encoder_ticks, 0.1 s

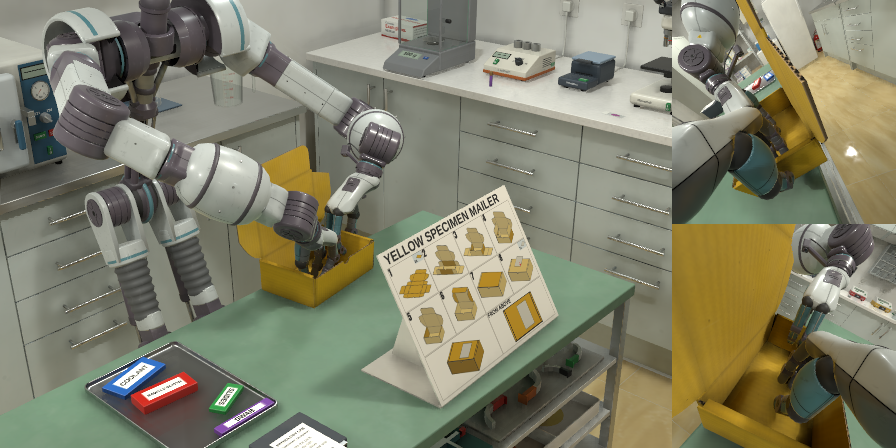R joints 109 32 -123 90 -39 44 111, 618 -33 906, -18 0 -98, -13 99 3, 20, tips 22 38 153, 30 78 154, 6 79 155. L joints 50 42 -41 109 79 -73 -38, 588 103 929, 1 -4 -100, -13 99 -5, 24, tips 22 -39 152, 30 -83 154, 5 -83 154. Torso joints 529. Base. Camera 1962 -1328 1905, -63 65 -42, 72 69 -2
3283,2414,648,3075,1607,2548,3309,20,22,38,153,30,78,154,6,79,155,2613,2527,1582,3292,2941,1214,1614,24,22,-39,152,30,-83,154,5,-83,154,529,0,0,2048

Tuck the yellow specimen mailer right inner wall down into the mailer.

3279,2408,644,3067,1606,2550,3312,24,21,37,154,30,78,155,5,86,159,2615,2527,1582,3289,2943,1213,1613,7,22,-41,151,29,-78,153,5,-81,153,529,0,0,2048
